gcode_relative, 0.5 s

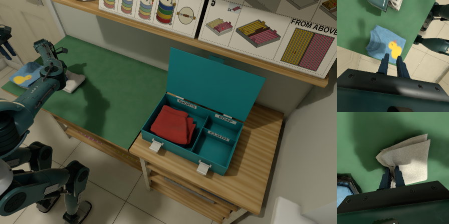R 494 88 781, 0 -16 -99, 0 -99 16, 12. L 404 268 943, 0 -14 -99, -99 -17 3, 22. Base. Camera -23 -805 1679, 52 25 -82, 44 -90 1

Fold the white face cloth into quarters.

T1 G91 G1 X0.1 Y-2.5 Z0.7 A0.3 B-0.2 C-0.2 S10.5
